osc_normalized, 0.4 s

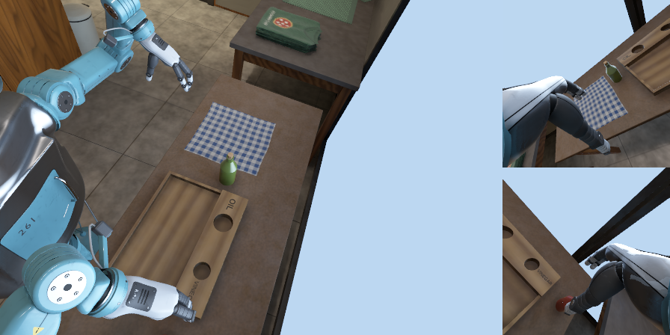R 525 -149 230, 0 0 -100, 100 0 0, 88, tips 15 -4 125, 21 98 126, 4 100 125. L 336 424 255, 0 0 -100, -100 0 0, 96, tips 15 12 123, 21 -106 124, 4 -106 125. Base. Camera 618 -215 827, 2 58 -82, 97 18 15

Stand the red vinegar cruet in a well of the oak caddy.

[0.040, -0.228, -0.254, 0.000, 0.000, 0.000, -0.56, 0.001, 0.095, 0.009, 0.000, -0.063, 0.007, 0.000, -0.050, 0.000, 0.000, 0.000, 0.000, 0.000, 0.000, 0.000, -1.00, 0.000, 0.000, 0.000, 0.000, 0.000, 0.000, 0.000, 0.000, 0.000, 0.000, 0.000, 0.000]
